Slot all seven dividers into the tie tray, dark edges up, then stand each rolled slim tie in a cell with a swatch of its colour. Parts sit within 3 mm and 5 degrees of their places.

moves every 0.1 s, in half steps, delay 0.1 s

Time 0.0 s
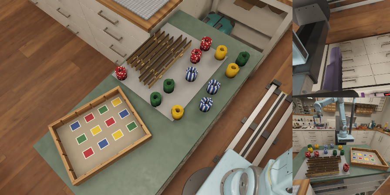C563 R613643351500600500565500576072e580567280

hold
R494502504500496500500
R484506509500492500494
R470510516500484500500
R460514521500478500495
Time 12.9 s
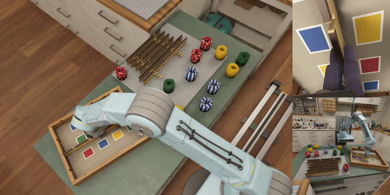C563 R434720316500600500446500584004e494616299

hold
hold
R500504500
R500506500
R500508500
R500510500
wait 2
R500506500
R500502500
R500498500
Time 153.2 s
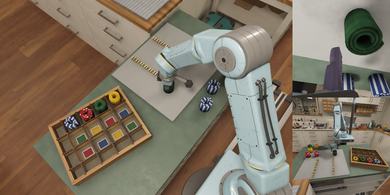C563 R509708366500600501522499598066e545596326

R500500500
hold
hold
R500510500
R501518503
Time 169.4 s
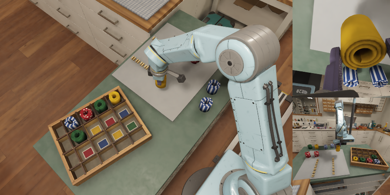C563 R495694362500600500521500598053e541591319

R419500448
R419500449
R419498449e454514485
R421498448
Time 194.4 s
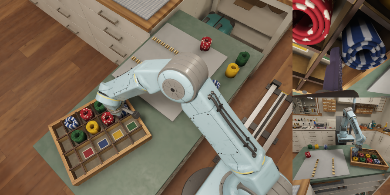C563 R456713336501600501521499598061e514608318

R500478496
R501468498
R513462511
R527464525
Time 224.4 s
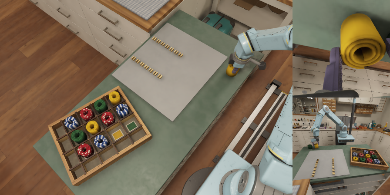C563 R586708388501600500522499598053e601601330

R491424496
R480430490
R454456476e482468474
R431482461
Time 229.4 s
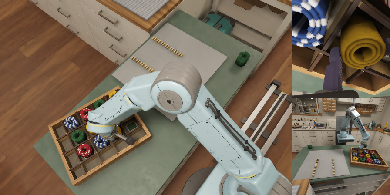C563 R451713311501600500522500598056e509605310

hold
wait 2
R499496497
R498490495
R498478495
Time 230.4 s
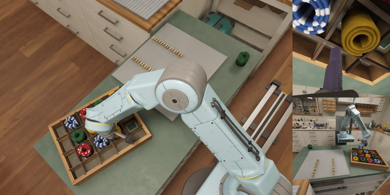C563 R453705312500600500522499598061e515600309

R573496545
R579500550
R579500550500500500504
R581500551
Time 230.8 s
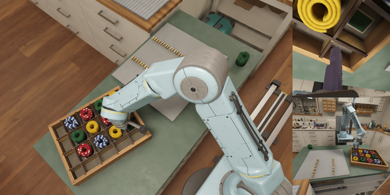C563 R468704321500600500522500598061e526594313

R581500551e559484525
R581500551500500500497
R582500549
R580500548
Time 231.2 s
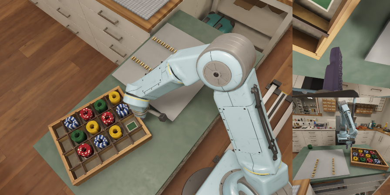C563 R486704333500600500522500598062e539591318

R580498548
R584500549
R582502549
R579502550
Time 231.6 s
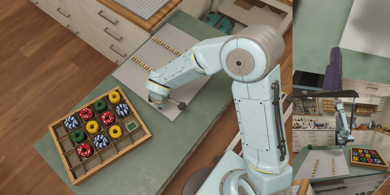C563 R505704343500600500522500598062e552589321

R580500554500500500504
R581498552
R581498552e561504513
R581498551
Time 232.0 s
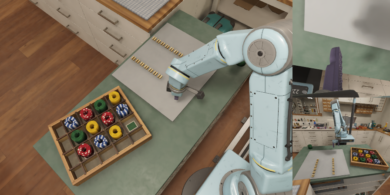C563 R522704355500600500522500598066e565589324

R579500550
R578502547
R580502548
R582500549501500498503
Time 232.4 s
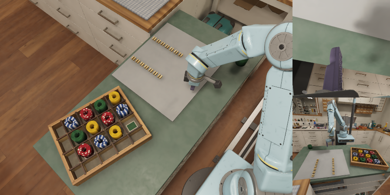C563 R540704366500600500522500598066e577591326

R580500548501500498503
R580500548500500500503e557516509
R583498551500500500496
R581500551
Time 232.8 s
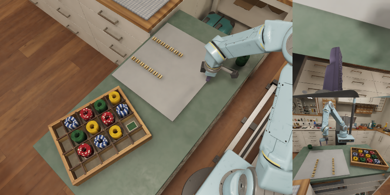C563 R558704376500600500521500598070e589594328

R579500550
R579500550
R581498551
R579500550
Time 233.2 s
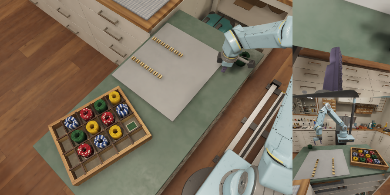C563 R576704387501600500521500598065e598599330

R581500551
R579500550e544536513
R576502548502500501504
R560512538
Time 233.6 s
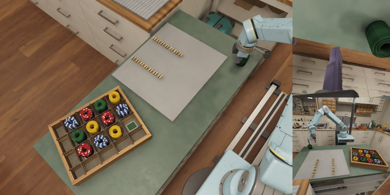C563 R594703399500600500521500598065e607607333

R539520526
R518526513500500500497
R507528505
R499518502
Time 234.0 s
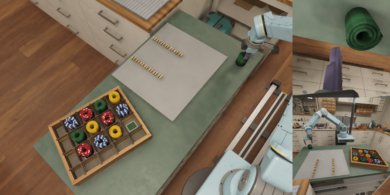C563 R601708403500600500521500598066e610613336

hold
hold
hold
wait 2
R502510501
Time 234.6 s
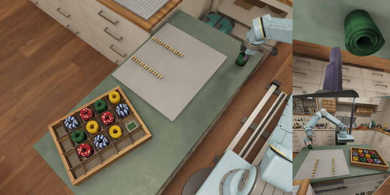C563 R601710404500600501521499598066e610613336

R503518499
R502522501
R501522503
R502518505
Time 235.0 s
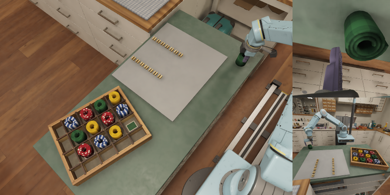C563 R602713404500600501521499598066e610616338

R502512505
hold
hold
R499500502501500498482
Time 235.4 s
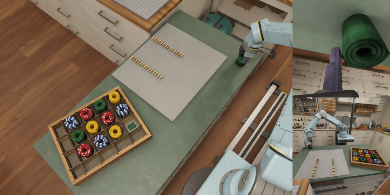C563 R602716404500600501521499598066e611617338

hold
R500500500500500500500
hold
hold
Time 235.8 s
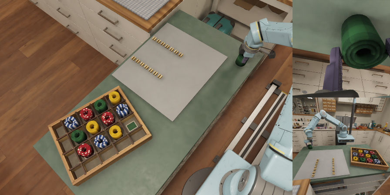C563 R602716405501600501521499598053e610617338

hold
R498500499500500500494
hold
R500500500
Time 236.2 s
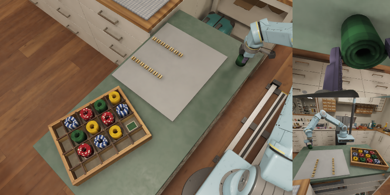C563 R602716404501600501521499598052e610617338

hold
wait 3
R500482500
R500464500
R498442499
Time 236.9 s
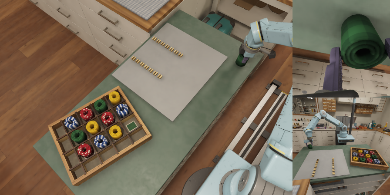C563 R602713405501600501521499598052e610615337

R496428499
R490422494
R479432488
R453456471
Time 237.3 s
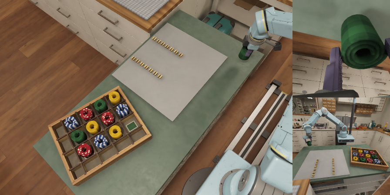C563 R600698404501600501522499598052e607605332

R429482456e476462478
R419496449
R419500448
R417500449
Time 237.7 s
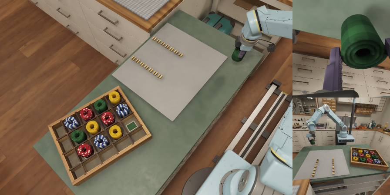C563 R585694394501600501521499598052e600597327

R415500448
R417500449
R417500449
R415500448
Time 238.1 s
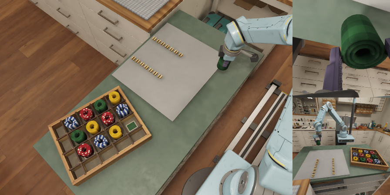C563 R567694383501600501521499598052e590591324

R415498448
R417498449e461484489
R417500449
R417500449
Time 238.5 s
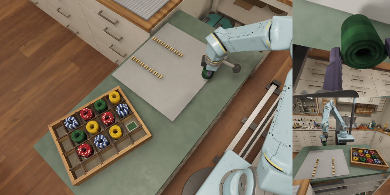C563 R548694371501600501521499598052e581587321

R417500449
R419502449
R418502451
R416500451
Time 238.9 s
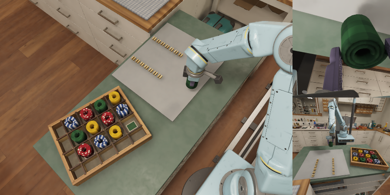C563 R529694360501600501521499598052e569585319

R415500448
R415500448
R417498449
R417498449e453506495
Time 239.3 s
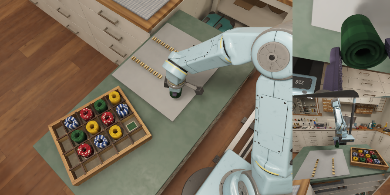C563 R511694349501600501521499598052e557585317

R417498449
R417498449
R415498448
R415500448
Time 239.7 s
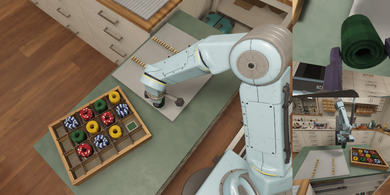C563 R492694337501600501521499598052e545586315

R415502448
R417502449
R418506451
R438528461
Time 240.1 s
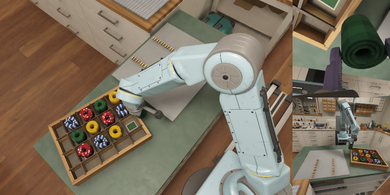C563 R474694326501600501521499598052e532590312

R461550474
R483560489e465536519
R496560499
R502550501
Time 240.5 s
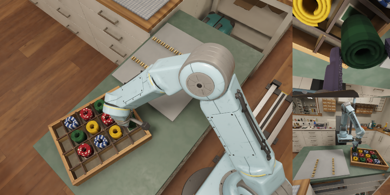C563 R466705321501600501521499598052e523598315

R501536498
R501518498
hold
hold
